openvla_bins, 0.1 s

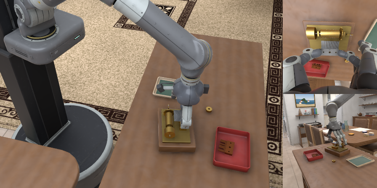R 150 74 1077, -1 68 73, 4 -73 68, 46, tips 0 -36 159, 30 95 176, 0 33 162, -30 95 176. Camera 898, 0 -72 -69

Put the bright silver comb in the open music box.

128 129 129 128 128 128 52 128 128 128 128 128 128 128 128 128 128 128 128
